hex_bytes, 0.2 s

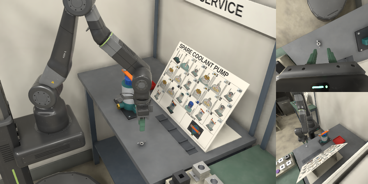R 16 770 908, 0 100 0, -12 0 99, 34. Base. Camera 873, 0 55 83, 100 0 0

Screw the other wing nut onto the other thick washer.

8007699607E980D61BB0F800800800
